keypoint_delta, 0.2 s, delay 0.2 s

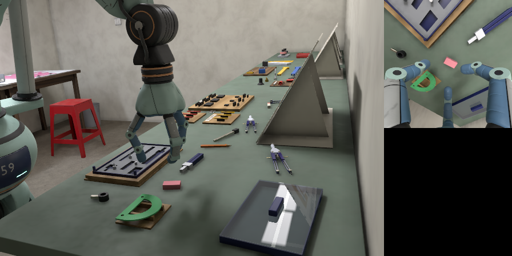R -71 242 646, 0 100 0, 100 0 -9, 62, tips 0 -47 147, 30 17 137, -30 18 137. Base. Camera 316, -2 28 96, 100 7 0

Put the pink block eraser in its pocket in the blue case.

R500523500523501498478500502t500520486i492495496m508495496
